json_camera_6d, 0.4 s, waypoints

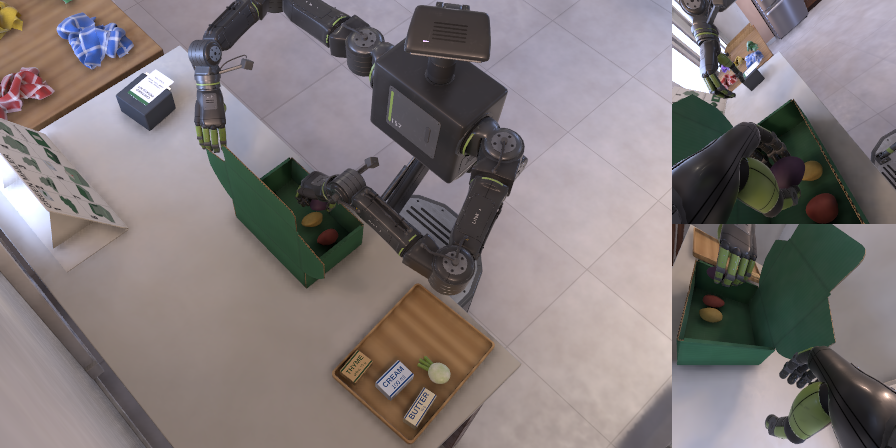R -298 -225 1921, -1 57 82, 10 82 -57, 51, tips 15 14 124, 21 80 125, 4 80 125, -13 81 122, -28 82 110. L -38 -58 1864, -1 50 86, 71 61 -35, 35, tips 15 -20 124, 21 -70 125, 4 -71 126, -13 -65 121, -28 -66 109. Base. Camera 2506, 1 -50 -87
{"right": {"position": [-0.298, -0.225, 1.921], "rotation": [0.995, -0.077, 0.061, 0.098, 0.818, -0.567], "gripper": 0.051, "thumb": [0.015, 0.014, 0.124], "index": [0.021, 0.080, 0.125], "middle": [0.004, 0.080, 0.125], "ring": [-0.013, 0.081, 0.122], "little": [-0.028, 0.082, 0.110]}, "left": {"position": [-0.038, -0.058, 1.864], "rotation": [0.702, -0.614, 0.361, 0.713, 0.609, -0.349], "gripper": 0.035, "thumb": [0.015, -0.020, 0.124], "index": [0.021, -0.070, 0.125], "middle": [0.004, -0.071, 0.126], "ring": [-0.013, -0.065, 0.121], "little": [-0.028, -0.066, 0.109]}, "base": [0.000, 0.000, 0.000]}

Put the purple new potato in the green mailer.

{"right": {"position": [-0.297, -0.225, 1.921], "rotation": [0.996, -0.070, 0.054, 0.088, 0.817, -0.570], "gripper": 0.051, "thumb": [0.015, 0.014, 0.124], "index": [0.021, 0.079, 0.125], "middle": [0.004, 0.078, 0.125], "ring": [-0.013, 0.081, 0.122], "little": [-0.028, 0.081, 0.109]}, "left": {"position": [-0.108, -0.106, 1.902], "rotation": [0.704, -0.610, 0.364, 0.710, 0.613, -0.345], "gripper": 0.021, "thumb": [0.015, -0.037, 0.120], "index": [0.020, -0.060, 0.123], "middle": [0.004, -0.065, 0.123], "ring": [-0.013, -0.063, 0.121], "little": [-0.028, -0.066, 0.109]}, "base": [0.000, 0.000, 0.000]}
